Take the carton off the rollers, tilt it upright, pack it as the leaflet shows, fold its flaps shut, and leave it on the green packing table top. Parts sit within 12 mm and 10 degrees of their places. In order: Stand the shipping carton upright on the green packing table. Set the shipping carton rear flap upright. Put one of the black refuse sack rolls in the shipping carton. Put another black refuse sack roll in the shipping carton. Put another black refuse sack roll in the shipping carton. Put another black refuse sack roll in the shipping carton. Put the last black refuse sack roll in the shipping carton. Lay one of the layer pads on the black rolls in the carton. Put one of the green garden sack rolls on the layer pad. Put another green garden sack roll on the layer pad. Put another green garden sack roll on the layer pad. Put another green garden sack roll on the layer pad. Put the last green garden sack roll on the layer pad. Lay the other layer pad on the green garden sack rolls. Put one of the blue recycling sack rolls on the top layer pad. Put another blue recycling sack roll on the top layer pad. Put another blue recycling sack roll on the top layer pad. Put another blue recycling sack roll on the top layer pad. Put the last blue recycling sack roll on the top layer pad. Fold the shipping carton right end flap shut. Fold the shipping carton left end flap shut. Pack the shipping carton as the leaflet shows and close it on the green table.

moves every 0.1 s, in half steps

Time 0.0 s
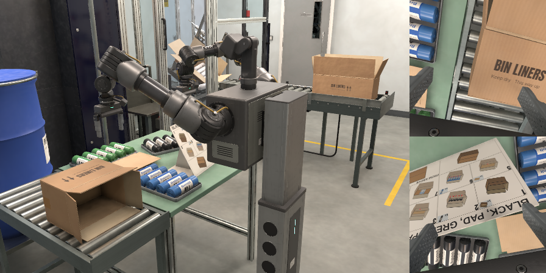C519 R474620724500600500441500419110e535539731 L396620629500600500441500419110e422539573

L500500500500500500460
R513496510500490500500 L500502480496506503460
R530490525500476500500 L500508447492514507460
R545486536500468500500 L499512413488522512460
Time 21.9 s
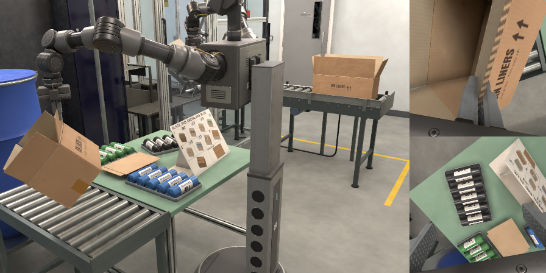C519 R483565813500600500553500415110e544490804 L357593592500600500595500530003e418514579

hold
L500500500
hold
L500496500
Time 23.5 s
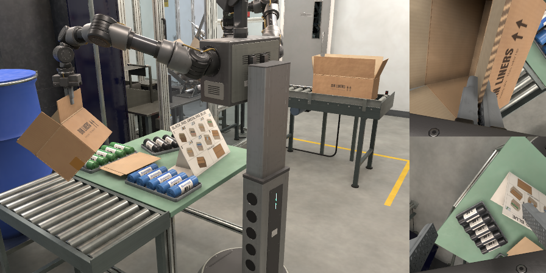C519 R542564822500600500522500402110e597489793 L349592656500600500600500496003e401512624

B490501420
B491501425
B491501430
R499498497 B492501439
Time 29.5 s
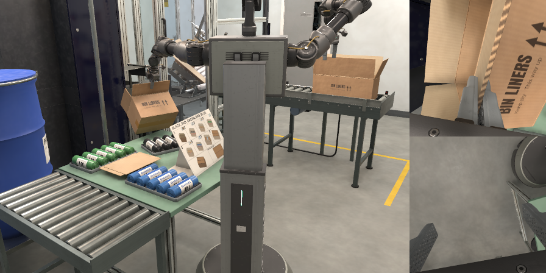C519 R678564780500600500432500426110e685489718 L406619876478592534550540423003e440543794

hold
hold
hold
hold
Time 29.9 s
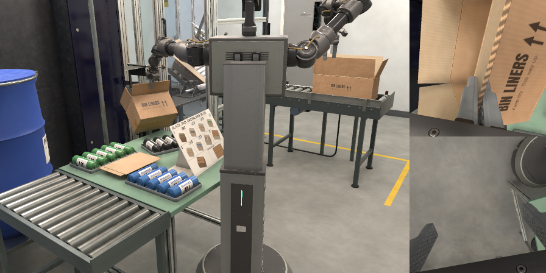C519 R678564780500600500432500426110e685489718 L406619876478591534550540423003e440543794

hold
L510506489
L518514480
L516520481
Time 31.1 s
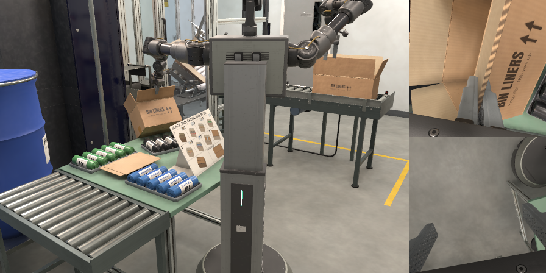C519 R678564779500600501432500426110e686490718 L417627860479592532551538423003e424542782

L539544435488502492500
L539552436487502494500
L533556443490500493500
L529556452491500496500
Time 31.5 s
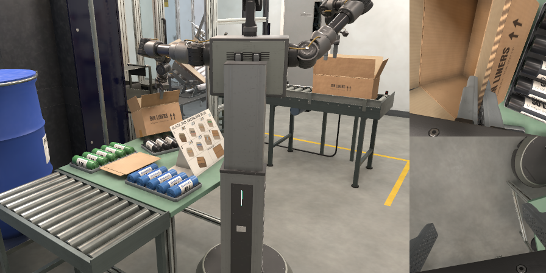C519 R678564779500600501432500426110e686489718 L424632848483595527552532421003e419544776

L524550458493500497500
L523538460493500497500
L522530462495500497500
L521522470496500498500
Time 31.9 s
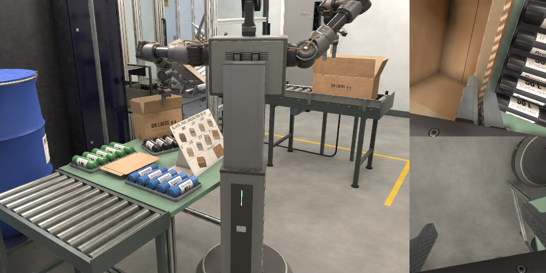C519 R678564780500600500432500426110e686489718 L430642840486596523553527419003e417547774

L515518478496500498500
L509516486
L508516488496500498500
hold
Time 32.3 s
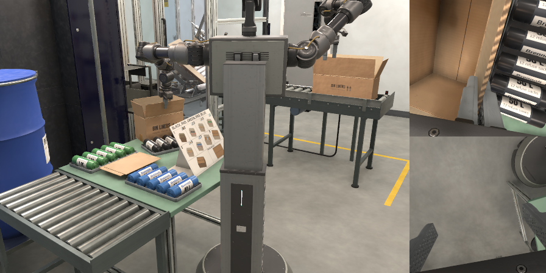C519 R678564780500600500432500426110e686489718 L432645836487597521553525419003e417548774

L503506495497500501527
hold
hold
hold
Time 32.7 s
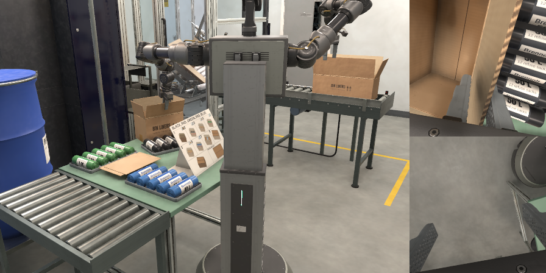C519 R678564780500600500432500426110e686489718 L433646835487597520553524419026e417549774

L499500502500500500500
hold
hold
hold
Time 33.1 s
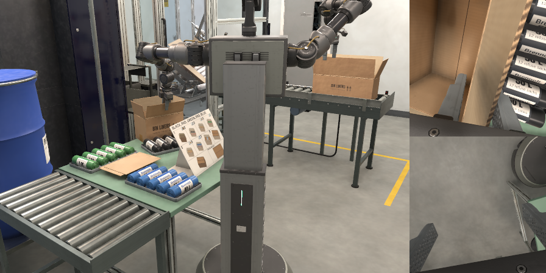C519 R678564780500600500432500426110e686489718 L432646836487597520553524419030e417549774

hold
hold
R484528506500486500460 L503476495
R470558512499474497460 L507448490
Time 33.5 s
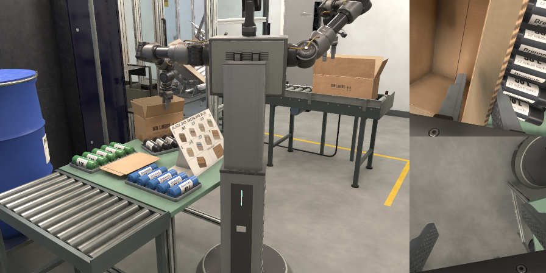C519 R676567781500600500437500423100e686490719 L433643835487597520553524419030e417548774

R462578515499466497460 L509428486
R459578516501464498469e498524537 L509424485
R457580517501462498500e497528539 L512412484
R457580517502462496500e503544546 L518404480498500499500
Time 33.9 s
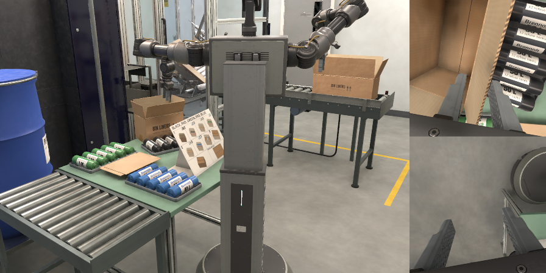C519 R668584784503600500458501409062e686495727 L435627832487597521553525419030e414542769

R457580517502462496500 L532408469495500497500e496456489
R458582518501462498500e500554551 L547416456493500497500e503444495
R459580516499464497500e495556553 L557422449491500496500e508436497
R459582516499464497500e491552553 L560422446491500496500e511430496
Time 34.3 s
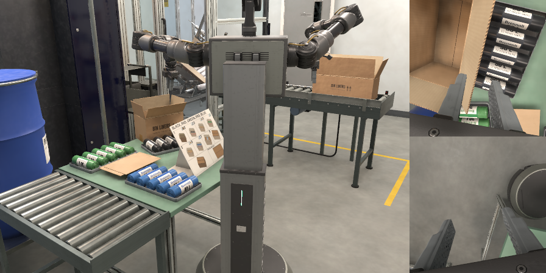C519 R659600788505600501483502401062e686506737 L444610823490598517553520418030e413532767

R458580518501462498500e483546551 L561424445491500496500e513432495
R457580517501462498500e485558551 L559424444489500495500e515434496
R457580517502462496500e483562550 L557426443489500495500e519432493
R457580517502464496500 L558424446489500495500e521428492
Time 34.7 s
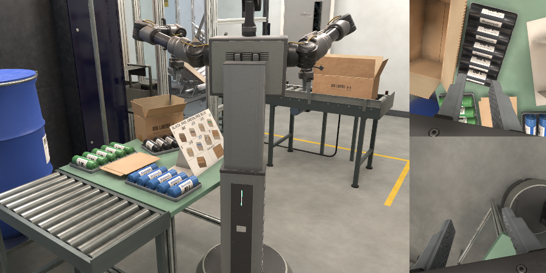C519 R650616792506600502510502401062e682517748 L456595812493599512554514417030e416519766

R458578518501464498500 L560424451490500493500e523428489
R458580518499462497500 L563420454490500493500e529426489
R458580518502462496500 L562418461489500495500e536420488
R457580517502464496500e471570539 L562414467489500495500e541422488
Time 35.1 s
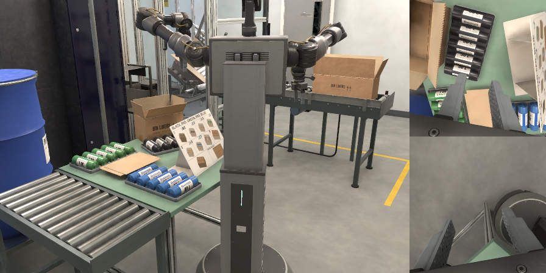C519 R642633795508600504536501407062e675527758 L468578804496600506554507416030e422504763

R458578518501464498500e472574536 L560420462490500493500e535434486
R459580516501464498500 L559428450492500494500
R458576518501464498500e467568529 L548444439493500497500
R463568514502468496500e469568523 L532464440495500497500
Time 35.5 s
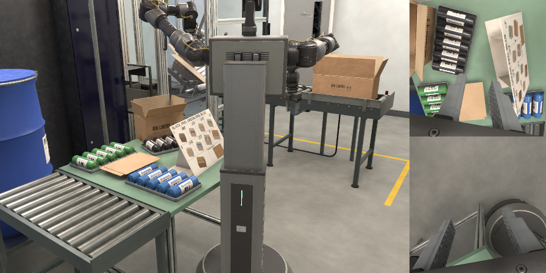C519 R633649799508600506558500418062e668542765 L479565793499600501554502416030e427493760

R476542509501480498500 L516484461
L506494483
hold
hold
